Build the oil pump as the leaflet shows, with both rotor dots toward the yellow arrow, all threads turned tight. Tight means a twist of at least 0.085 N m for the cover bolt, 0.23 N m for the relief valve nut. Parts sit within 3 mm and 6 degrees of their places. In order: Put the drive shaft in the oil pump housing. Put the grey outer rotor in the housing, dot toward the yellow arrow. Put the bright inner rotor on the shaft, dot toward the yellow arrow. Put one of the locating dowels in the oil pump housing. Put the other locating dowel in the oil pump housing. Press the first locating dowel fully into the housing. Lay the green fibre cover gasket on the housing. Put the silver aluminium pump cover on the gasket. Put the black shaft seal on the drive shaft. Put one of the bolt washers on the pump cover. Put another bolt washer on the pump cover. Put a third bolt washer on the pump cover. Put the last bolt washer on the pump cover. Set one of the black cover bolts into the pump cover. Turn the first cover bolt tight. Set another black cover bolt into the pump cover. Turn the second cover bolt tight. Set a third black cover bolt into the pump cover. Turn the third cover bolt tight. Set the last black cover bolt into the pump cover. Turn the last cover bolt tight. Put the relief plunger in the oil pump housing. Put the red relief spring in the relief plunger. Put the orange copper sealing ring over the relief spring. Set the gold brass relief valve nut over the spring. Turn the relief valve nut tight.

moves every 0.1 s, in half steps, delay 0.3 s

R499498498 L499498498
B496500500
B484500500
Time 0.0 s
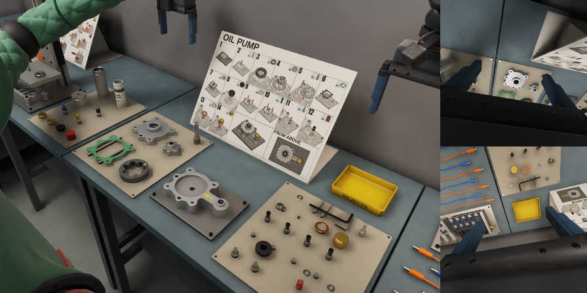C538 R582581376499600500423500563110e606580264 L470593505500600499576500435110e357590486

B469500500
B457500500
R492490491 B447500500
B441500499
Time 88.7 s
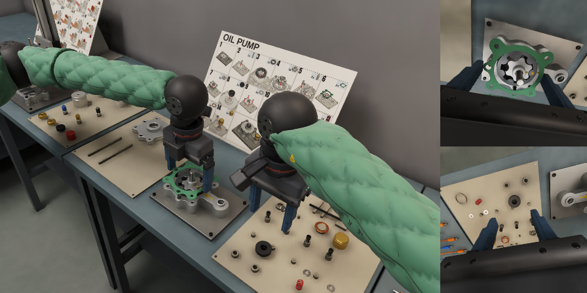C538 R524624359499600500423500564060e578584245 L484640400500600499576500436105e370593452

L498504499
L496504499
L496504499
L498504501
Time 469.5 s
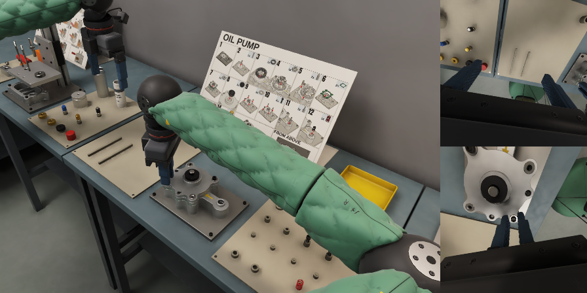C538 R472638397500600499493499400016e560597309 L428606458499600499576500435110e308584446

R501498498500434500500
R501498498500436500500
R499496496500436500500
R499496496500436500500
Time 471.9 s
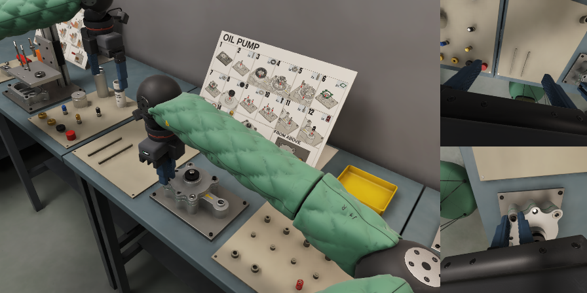C538 R472638399500600500540500592016e559600309 L428606458499600499576500435110e308584446

hold
R501496498
hold
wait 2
R501498498500500500494
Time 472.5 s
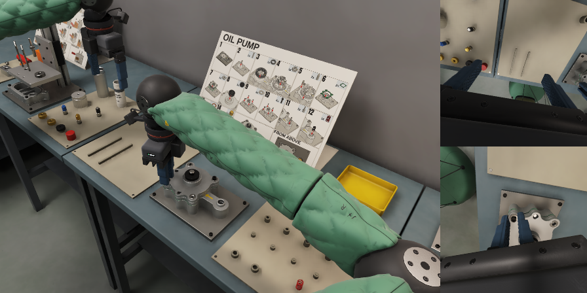C538 R471638399500600500529500596016e559600309 L428606458499600499576500435110e308584446

hold
hold
R501496498502500501497
hold
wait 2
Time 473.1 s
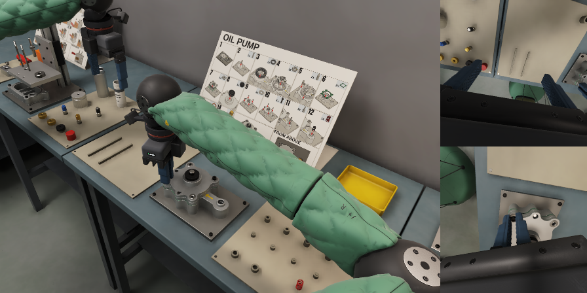C538 R471638399500600500529500596009e559600309 L428606458499600499576500435110e308584446

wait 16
R499496498501508498500
R499496498501520498500
R499496498500528500500
R501496496500532500500
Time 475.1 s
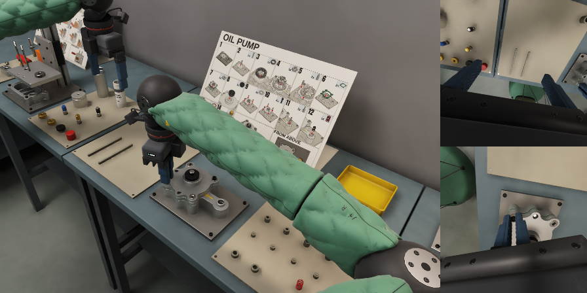C538 R471638399500600501531500595008e559600309 L428606458499600499576500435110e308584446

R501496496500532500500
R501496496500534500500
R499496498500528500500
R499496498500520500500
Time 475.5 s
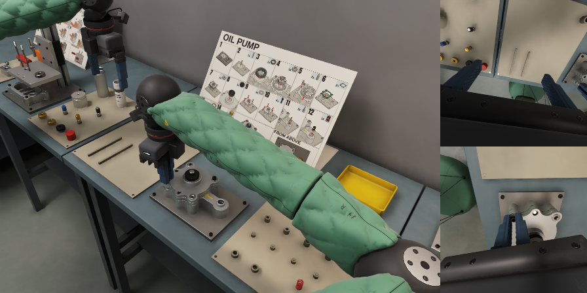C538 R472638399500600500550500586008e559600309 L428607458499600499576500435110e308584446

R499496498502514501500
R499496498502512501500
R501498496500510500500
R501498496500510500500
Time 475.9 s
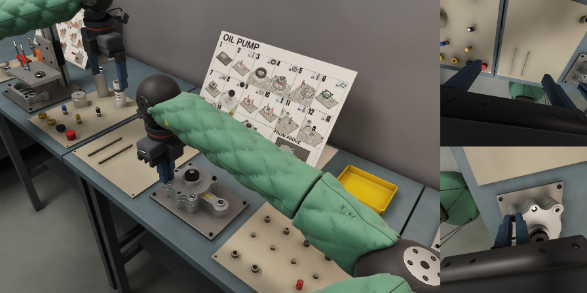C538 R472638399500600501564499577009e559600309 L428606458499600499576500435110e308584446

R501498498500510500500
R501496498500512500500
R501496498500512500500
R501496498500512500500
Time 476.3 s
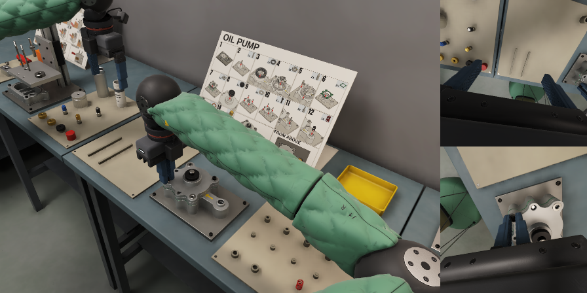C538 R472638399500600501569499572009e559600309 L428606458499600499576500435110e308584446

R501496498500512500500
R501496498500510500500
R501498498500510500500
R499498498500512500500
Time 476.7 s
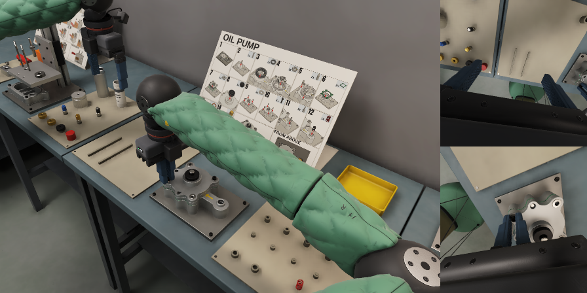C538 R472638399500600500575500567009e559600309 L428606458499600499576500435110e308584446

R501498498500512500500
R501498498502512501500
R501498498502512501500
R501496498500512500500
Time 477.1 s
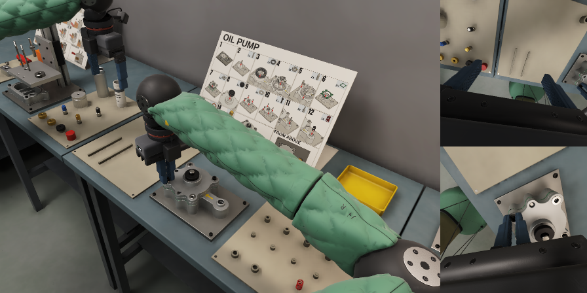C538 R472638399500600500579500561009e559600310 L428606458499600499576500435110e308584446

R501496498500516500500
R499498498500524500500
R501498498500530500500
R499498498500532500500
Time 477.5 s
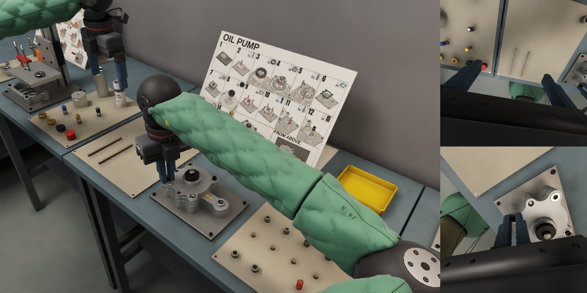C538 R472638399500600500585500553009e559600309 L428607458499600499576500435110e308584446

R499496496501532498500
R499496496501532498500
R499496496500526500500
hold
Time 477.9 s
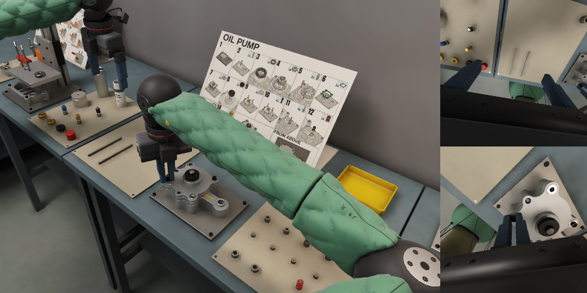C538 R472638399500600500594500534009e559600310 L428607458499600499576500435110e308584446

hold
hold
R499496498500516500500
R499496498502542501500
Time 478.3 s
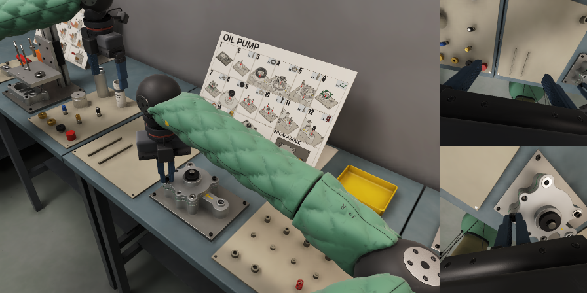C538 R472638399501600500597499522009e559600310 L428606458499600499576500435110e308584446

R501496498502562501500
R501496496500570500500
R501498498499572502500
R501498498500572500500
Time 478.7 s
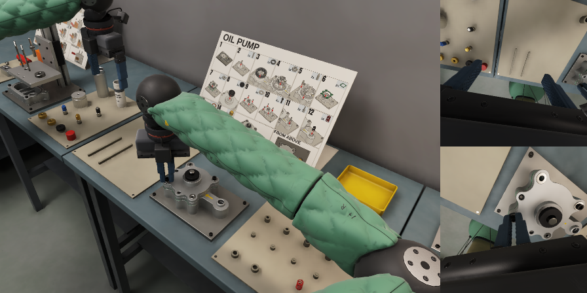C538 R473638398501600501600499498009e559600309 L428606458499600499576500435110e308584446

R501498498500562500500
R501498498500544500500
R499498498500530500500
R499498498500524500500
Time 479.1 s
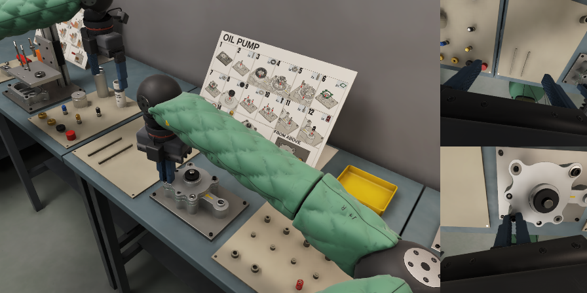C538 R473638398501600500587499451009e559600309 L428606458499600499576500435110e308584446

R499496498500524500500
R499496498500524500500
R501496498502522501500
R501496498502522501500
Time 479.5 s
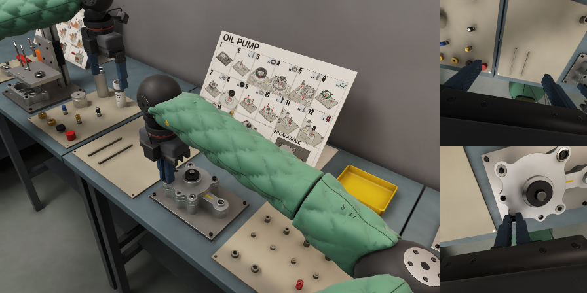C538 R473638398501600500575499434009e559600309 L428606458499600499576500435110e308584446

R501496498500524500500
R499496498500534500500
R499498498500552500500
R499498498500566500500
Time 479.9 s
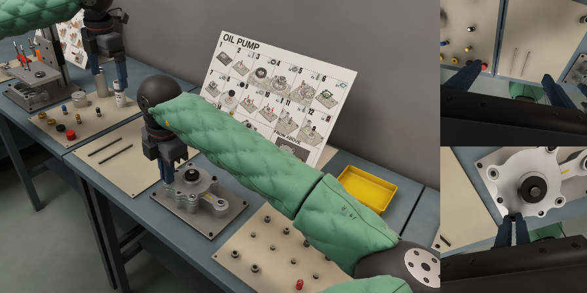C538 R473638397501600500563500423008e559601309 L428606458499600499576500435110e308584446

R501498496500572500500
R501498496502572501500
R501498496502572501500
R501498496500556500500
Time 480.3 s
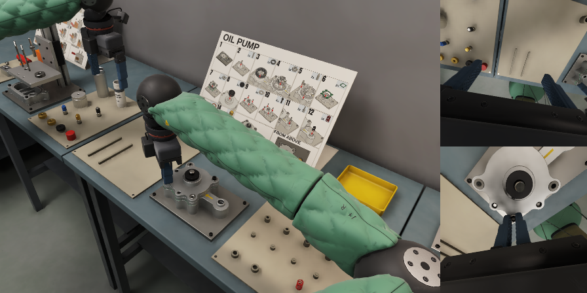C538 R472638397501600499526499404009e559600309 L428606458499600499576500435110e308584446

R501496496500530500500
hold
hold
R501498498500500500507
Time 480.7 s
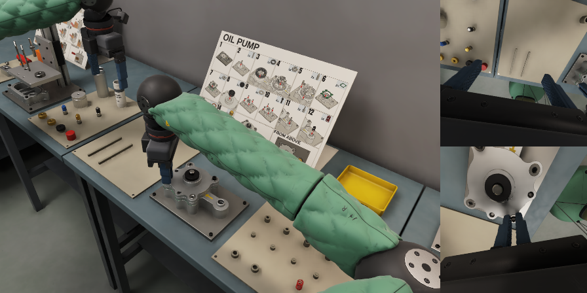C538 R472638397500600500488500401009e560601309 L428607458499600499576500435110e308584446

hold
hold
hold
hold
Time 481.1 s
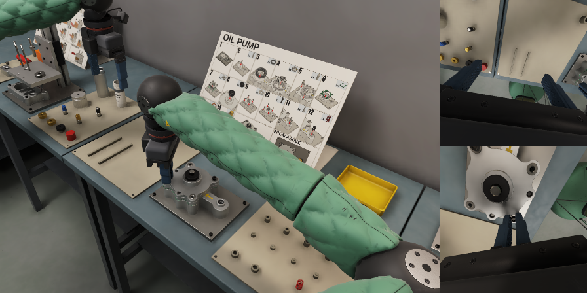C538 R472638397500600500487500401016e560601309 L428606458499600499576500435110e308584446

R499496496
hold
hold
hold
hold
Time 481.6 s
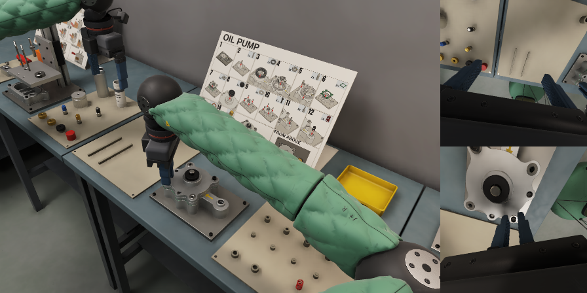C538 R472638397500600500487500401016e560601309 L428606458499600499576500435110e308584446

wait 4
R501496498500486500500
R501496498500462500500
R499498498500442500500
R499498498500434500500
R499498498502434501500
R501496498502436501500
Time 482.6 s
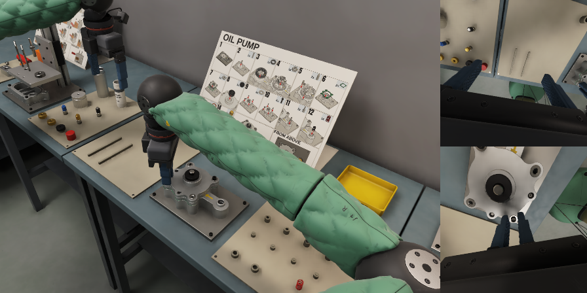C538 R472638397500600500504500400016e559601309 L428606458499600499576500435110e308584446

R501498498500436500500
R499498498500436500500
R499498498500436500500
R499496498500434500500
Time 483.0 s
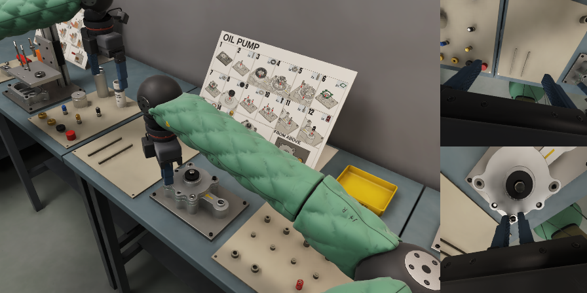C538 R473638397500600501549500413016e559601309 L428606458499600499576500435110e308584446

R501496498500434500500
R501498498500434500500
R501498496500436500500
R499498496502436501500
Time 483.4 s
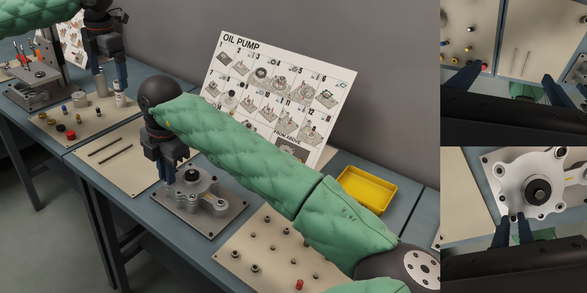C538 R473638398500600500583500444016e559602309 L428606458499600499576500435110e308584446

R499496498502436501500
R501498498500434500500
R501498498500434500500
R501498496500434500500
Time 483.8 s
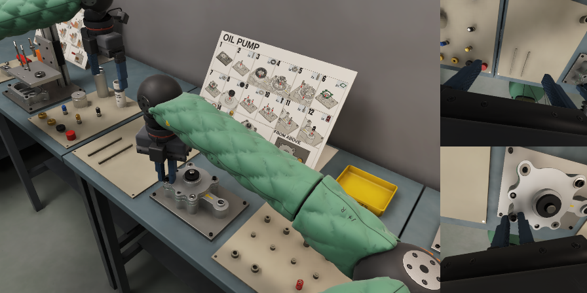C538 R473638398500600501599500487016e559602309 L428606458499600499576500435110e308584446

R501496496500434500500
R501496498500436500500
R499498498502438501500
R499498498502436501500
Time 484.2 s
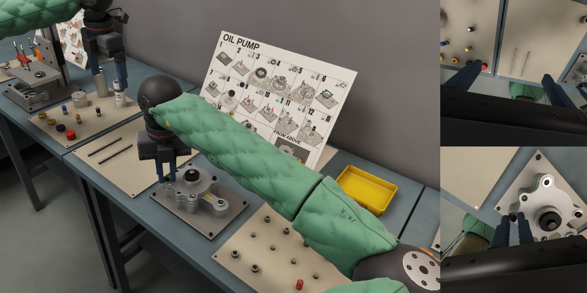C538 R473638398500600500594500534016e559602309 L428606458499600499576500435110e308584446

R501498498500434500500
R501496498500434500500
R499496498500436500500
R499496498500436500500
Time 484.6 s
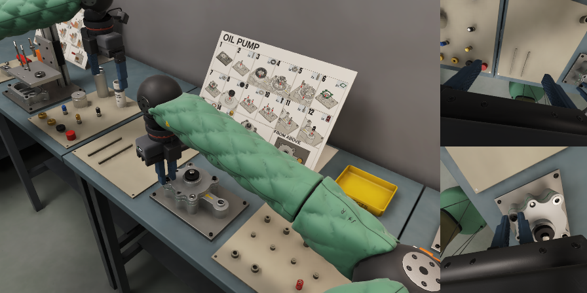C538 R472638399499600500570500572016e559602309 L428606458499600499576500435110e308584446

R499498498500436500500
R501498498500448500500
R501498498500474500500
hold
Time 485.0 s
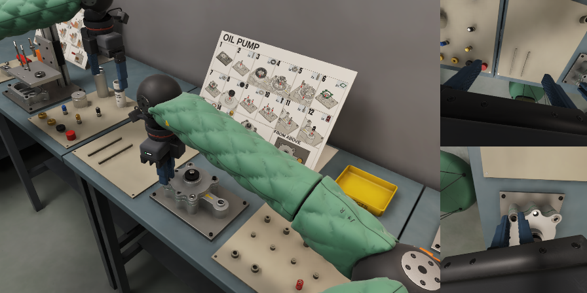C538 R471638399500600500530500596016e559603310 L428606458499600499576500435110e308584446

R501496496
hold
hold
R501498498
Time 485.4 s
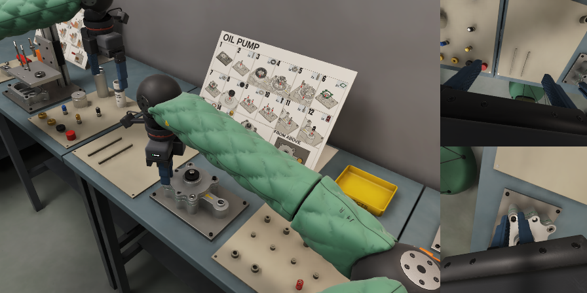C538 R471638399500600500513500599016e559603310 L428606458499600499576500435110e308584446

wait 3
R499496498502500501494
hold
R501498496
R501498496500500500497
hold
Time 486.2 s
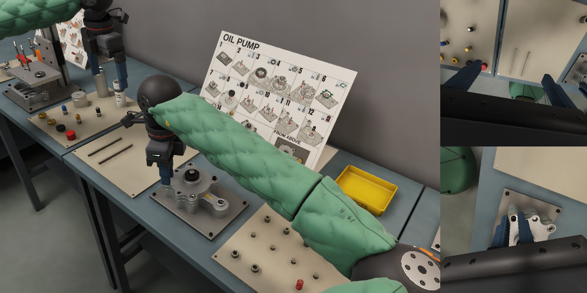C538 R471638399499600500513500599016e559603309 L428606458499600499576500435110e308584446

R501498498500500500497
hold
hold
hold
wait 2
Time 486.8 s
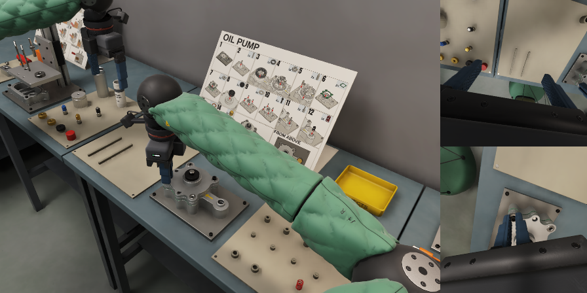C538 R471638399499600500513500599009e559603309 L428606458499600499576500435110e308584446

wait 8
R499498498
hold
hold
hold
R499498498500518500500
R501496496500550500500
R501496496500574500500
R501496496500582500500
R499496498500584500500
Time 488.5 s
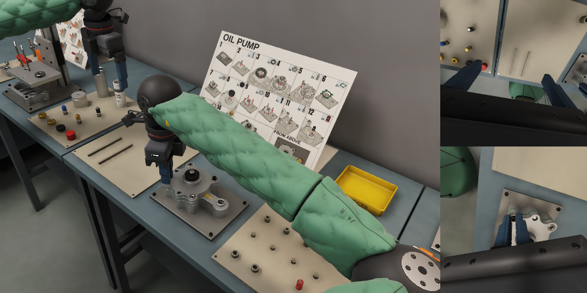C538 R472638399499600500528500596009e559603310 L428606458499600499576500435110e308584446

R499498498500584500500
R501498498500572500500
R501498498500480500504
hold
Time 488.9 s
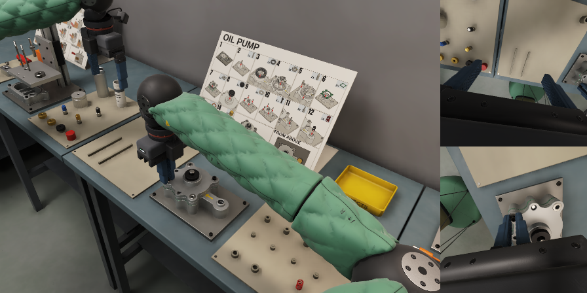C538 R472638399500600500577500564009e559603310 L428606458499600499576500435110e308584446

hold
hold
hold
R501498498500500500515
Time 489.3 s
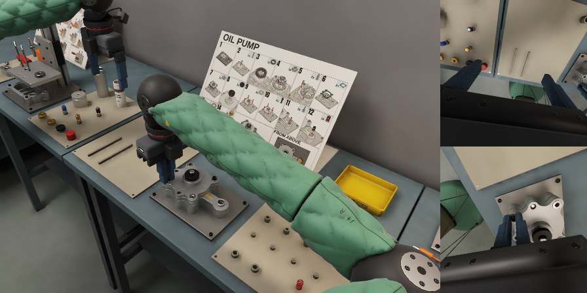C538 R472638399500600500571500571009e559603310 L428606458499600499576500435110e308584446

R501498498500500500507
R499496498500500500494
hold
hold
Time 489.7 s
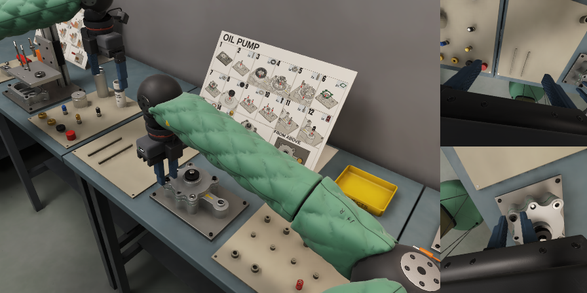C538 R472638399500600500571500571024e559603310 L428607458499600499576500435110e308584446

R501498496
hold
hold
hold
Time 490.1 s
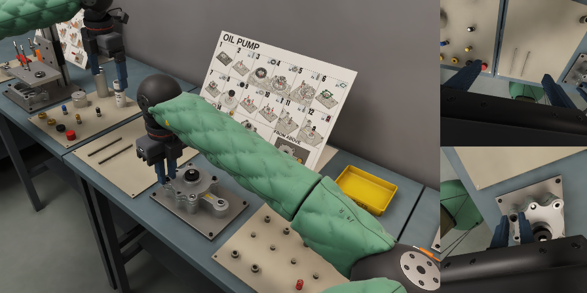C538 R472638399500600500571500571018e559603310 L428606458499600499576500435110e308584446

R501496498500500500503
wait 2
R499498498502500501495
hold
R501498498500500500500
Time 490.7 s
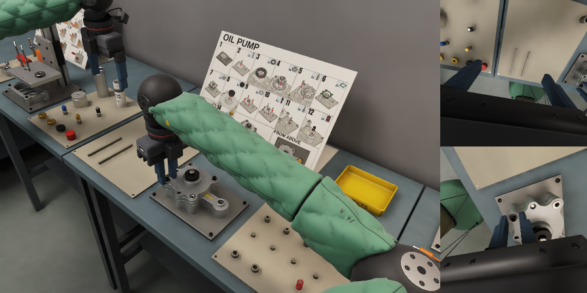C538 R472638399500600500571500571021e559603310 L428606458499600499576500435110e308584446

hold
hold
hold
hold
